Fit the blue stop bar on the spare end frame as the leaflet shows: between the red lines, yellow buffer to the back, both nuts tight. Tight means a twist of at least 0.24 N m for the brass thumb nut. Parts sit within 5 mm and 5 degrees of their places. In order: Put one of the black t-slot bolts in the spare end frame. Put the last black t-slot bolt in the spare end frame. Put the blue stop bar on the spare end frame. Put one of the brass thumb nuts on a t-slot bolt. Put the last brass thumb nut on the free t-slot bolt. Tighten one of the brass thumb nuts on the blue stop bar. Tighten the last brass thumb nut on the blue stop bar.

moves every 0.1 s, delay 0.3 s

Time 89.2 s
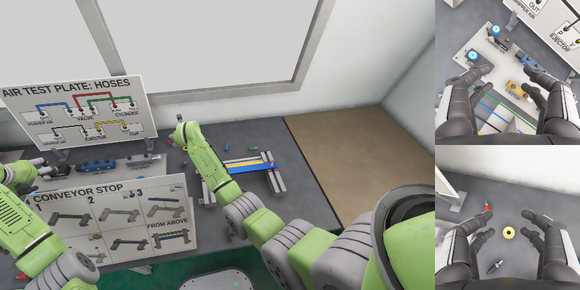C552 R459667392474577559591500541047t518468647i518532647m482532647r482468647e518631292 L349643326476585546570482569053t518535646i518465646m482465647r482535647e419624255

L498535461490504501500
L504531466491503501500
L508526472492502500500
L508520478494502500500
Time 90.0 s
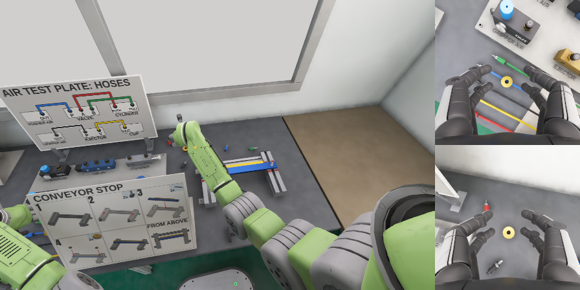C552 R459667392474577559591500541047t518468647i518532647m482532647r482468647e518631292 L344668298478594528577499563053t518535646i518465646m482465647r482535647e423630246

hold
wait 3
R503499500 L503498499
hold
hold
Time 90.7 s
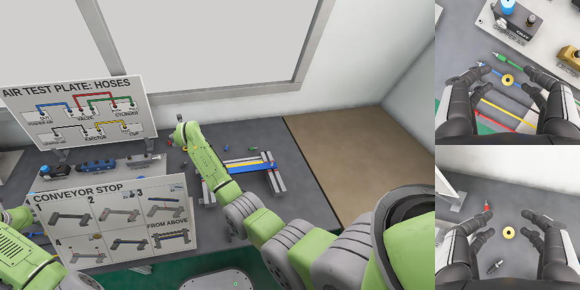C552 R459667392474577559591500541047t518468647i518532647m482532647r482468647e518631292 L344668298478594527577500563053t518535646i518465646m482465647r482535647e424630245

hold
R502507499 L501507501t500499500i500501500m500502500r500498500
R502515499 L501515502t500495500i500508499m500508499r500492499
R502522499 L501521502t500498500i500502500m500502500r500498500
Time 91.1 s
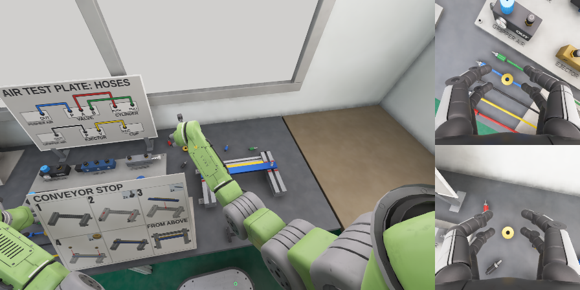C552 R459667393474577559591500541047t518468647i518532647m482532647r482468647e518631292 L345668298478594527577500564053t518535646i518465646m482465647r482535647e424630245

R502522500 L501522501t500495499i500507499m500507499r500493499
R502521500 L501521500t500501500i500498500m500498500r500502500
R501518499 L501518499t500501500
R501511499 L501511499i500497501
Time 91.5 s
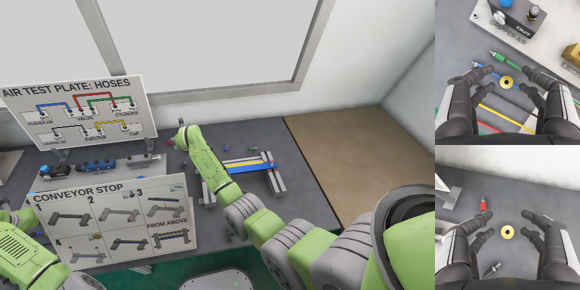C552 R459674393474577559591500541047t518468647i518532647m482532647r482468647e519632292 L345675299478594526577500564046t518532646i518469646m482469646r482530646e424632245

hold
hold
hold
hold
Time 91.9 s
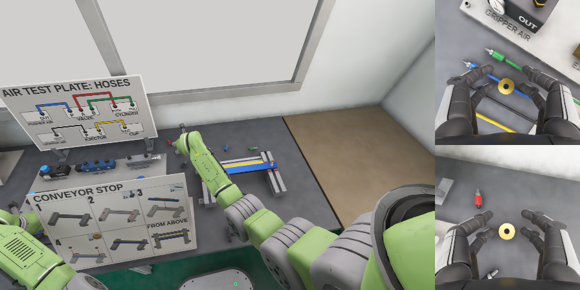C552 R459680393474577559591500541047t518468647i518532647m482532647r482468647e519633291 L345681299478594527577500564048t518532646i518468646m482468646r482531646e425634245

R500500499t500506500i500493500m500494500r500506500 L500500499t500495500i500506500m500505500r500495500
R499501499t500511500i500489500m500488500r500512500 L499501498t500489500i500511500m500511500r500489500
Rt500504499i500493498m500493498r500507498 Lt500498500i500504499m500504500r500497500
R501500499t500501500i500498500m500498500r500502500 Lt500493499i500512497m500511498r500489498
Rt500503500i500497500m500497500r500503500 Lt500497500i500504500m500503500r500498500
Rt500507499i500491498m500491498r500509498 Lm500504501r500497501
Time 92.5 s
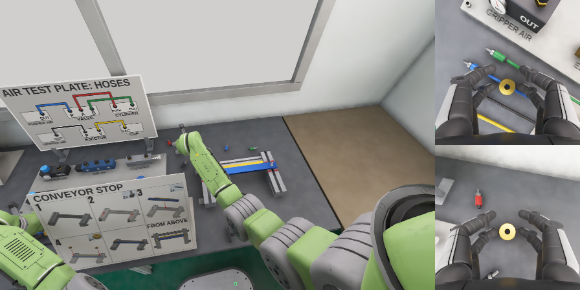C552 R459681393474577559591500541031t518476647i518523647m482524647r482476647e519633292 L344682298478594527577500564033t518525646i518475647m482475646r482525646e425634245

Rt500513496i500482494m500482494r500518494 Li500501500m500503500r500497500
Rt500515494i500478491m500477491r500523491 Lt500494498i500510496m500512496r500488496
Rt500509496i500486494m500479492r500520492 Lt500488495i500518493m500520492r500480492
Rt500492504i500513505m500499501r500500501 Lt500488495i500518493m500522491r500478491
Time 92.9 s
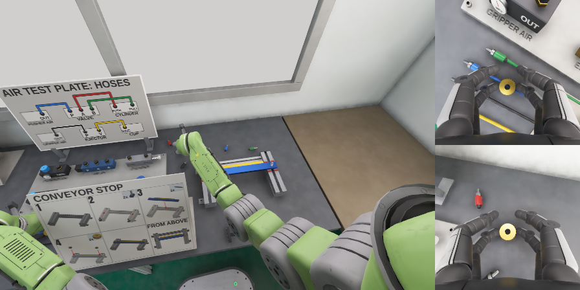C552 R459681393474577559591500541022t518480646i518518646m482522646r482478646e519633291 L344682298478594527577500564026t518522646i518479646m482477647r482523647e425634245

Rt500489505 Lt500494497i500510496m500520492r500480492
Lt500509504i500485506m500500501r500499501
R501498499m500497500 L501497499t500510505
R501496499r500503500 L501495499m500501501
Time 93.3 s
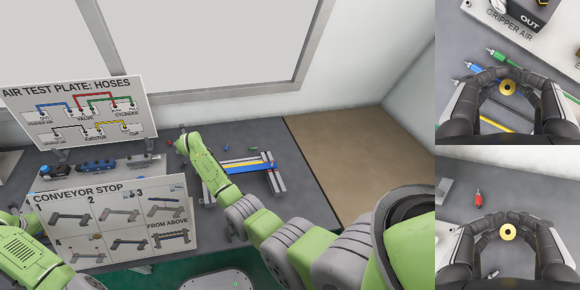C552 R459681393474577559591500541016t518483646i518515645m482523647r482478647e519633291 L344682298478594527577500564000t518510642i518497640m482479646r482521646e425634244

R502489499m500496499 L501491499r500497500
R504482498501500501500r500504500 L501486500m500503500
R510477495502501501500m500496498 L499481501
R518478490502502500500m500496498r500505499 L498479503m500504499r500496499
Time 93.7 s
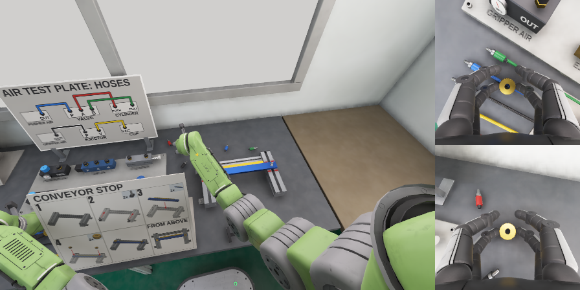C552 R459680392474577559591500541024t518480647i518520646m482522648r482477647e519633291 L344681298478594527577500563023t518520646i518481646m482477647r482523647e425634244

R526477486501503500500m500495498 L497479504
R532477483500504500500r500506498 L497484503m500505498r500495499
R539476480500505500500 L498490502
R543477478499506499500m500495499r500506498 L500496500
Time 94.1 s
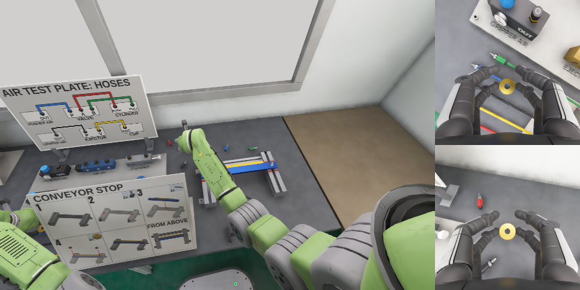C552 R464671390475575561592499539025t518480647i518520646m482522647r482477648e521634288 L343674299478594527577500564024t518520646i518480646m482477648r482522647e424632245

R541478479498506499500m500494499r500506498 Lm500505498r500494498
R536480482498506500500
R528484486499505500500 Lm500506499
R520489490499504500500m500493498r500506498 Lm500506499r500494498
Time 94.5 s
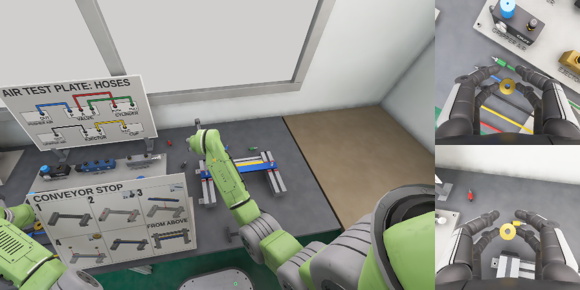C552 R480662382479575562594499533025t518480647i518520646m482522647r482478647e529638280 L342671300478594527577500563024t518520647i518480646m482478647r482522647e422630247

R511494495
Rm500492498r500507497 Lm500507498r500493498
hold
Rm500492497
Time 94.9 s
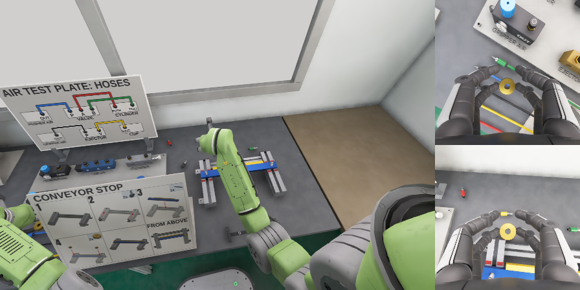C552 R490656377482576562596500527025t518480647i518520646m482522647r482479647e533639275 L342671300478594527577500564024t518520647i518480646m482478647r482522647e421630247

Rm500491497 Lm500508498
hold
Lr500492498
Rr500508498 Lm500508498
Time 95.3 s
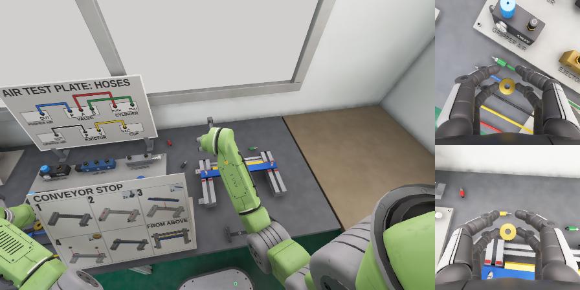C552 R490656377483576562596500527025t518480647i518520646m482522647r482478646e533639275 L342671300478594527577500564024t518520647i518480646m482478647r482522647e422630247

Rm500491497 L502497500m500509498
L503492504501501499500
Rr500509498 L504485508503502498500m500509497
Rm500491497 L505478514504502497500r500491497
L505472520504502496500m500509497
Rm500490497 L507467527504503496500m500509497
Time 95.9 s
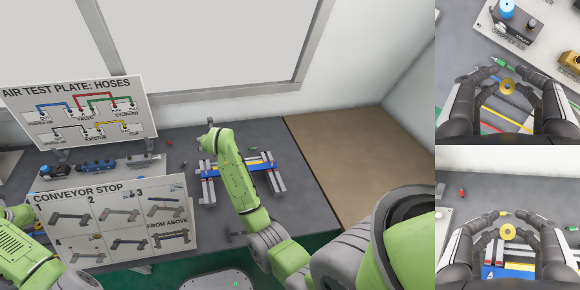C552 R490656377483576562596500527025t518480647i518520646m482521647r482478646e533639275 L343670301479594527577499563024t518520647i518480646m482478647r482522647e421630247

Rr500510498 L510466532504504496500r500490497
L516466534503504498500
L521469534503504499500
Rr500511497 L528472533503504501500m500510497
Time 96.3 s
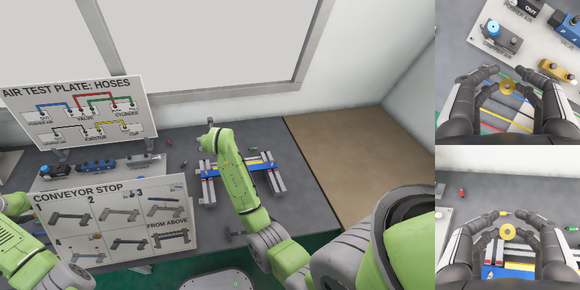C552 R490656377483576562596500527025t518480647i518520646m482521646r482478647e533639275 L345660309484593533579492560024t518520647i518480646m482479647r482522647e417626251

L534476530502505503500r500489497
L540481526501505506500
L543486522501505507500
Rm500489497 L542491517501504506500r500489496
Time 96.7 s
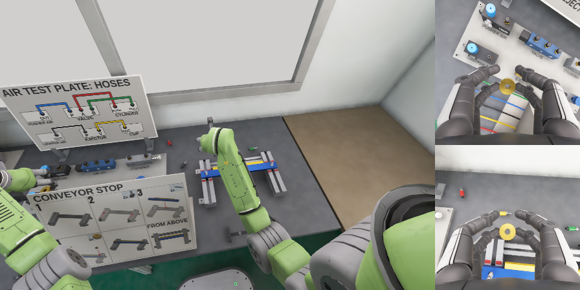C552 R490656377483576562596500527025t518480647i518520646m482521646r482478647e534639275 L353647324488592537582489555024t518520647i518480646m482479647r482522647e416621257

Rr500512496 L537494514501503506500
L529498510501502505500
L521499508501502503500r500489496
L512499504m500511496r500488496
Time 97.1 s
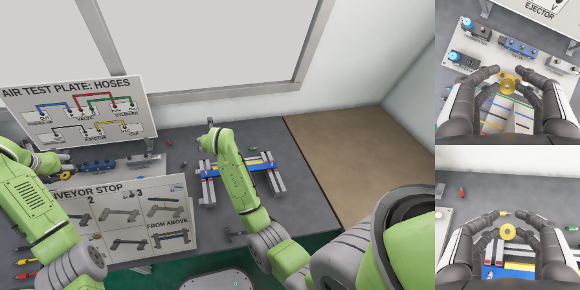C552 R490656377483576562596500527025t518480647i518520646m482521646r482478647e533639275 L369641333482590539587496550024t518520647i518480646m482479647r482522647e425622258

Rm500488497 L504499501
Rr500512496
L500499499500500501500
hold
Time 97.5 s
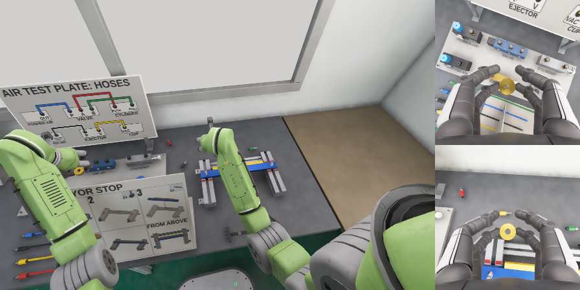C552 R490656377483576562596500527025t518480647i518520646m482522647r482479647e533639275 L378641337478589541588500548024t518520647i518480646m482479647r482521646e430624257

Rm500487496
Lm500512496
L501499499r500487496
Rr500512496
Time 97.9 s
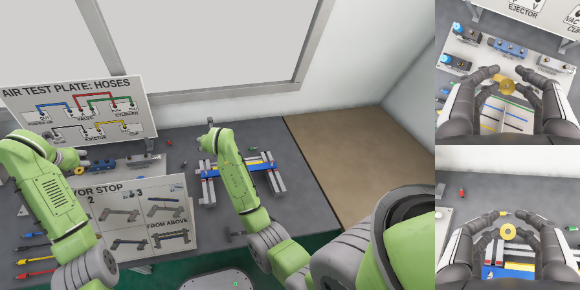C552 R490656377483576562596500527025t518480647i518520646m482522647r482479647e533639275 L378641337478589541588500548024t518520647i518480646m482479646r482521646e430624257

R501494499m500486496e500496501 L501494499e500493499
R501486499e500488501 L501486499e500485499
R501478499m500486495e499479501 L501478499e500478500
R501473498e499475501 L501474498m500513496e499475501
R501470498e499474502 L501470499e499473502
R501471499m500486495r500513496e499474502 L501471499e499474502
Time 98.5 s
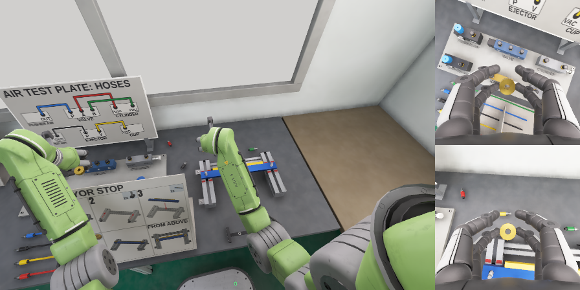C552 R490656377483576562596500527025t518480647i518520646m482522647r482479647e533638275 L378641337478589541588500548024t518520647i518480646m482479646r482521646e430622257

R501475500e499475502 L501474499r500486496e499475501
R501481499m500486495e500477500 L501480499e500478499
R501488499e500484499 L501487499e501485499
Lm500514497
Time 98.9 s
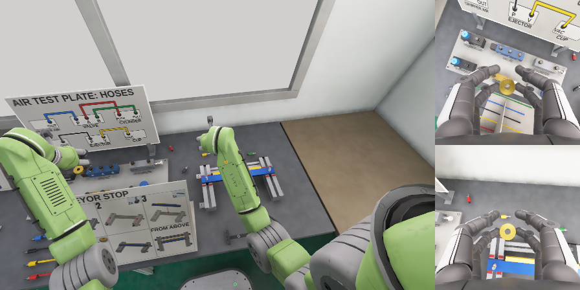C552 R490654377483576562596500527025t518480647i518520646m482521647r482479647e533638275 L378639337478589541588500548024t518520647i518480646m482479646r482521646e430622258

R501499499 Lr500486496
hold
Lm500514496
Rm500485495r500514496
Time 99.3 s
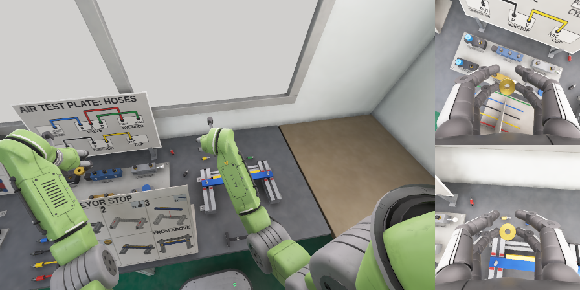C552 R490656377483576562596500527025t518480647i518520646m482521647r482479647e533639275 L378641337478589541588500548024t518520647i518480646m482479647r482521647e430624257

Rr500514495 Lm500514495r500485496
hold
B500498500
Rm500485494 Lm500514495r500485495 B500496500
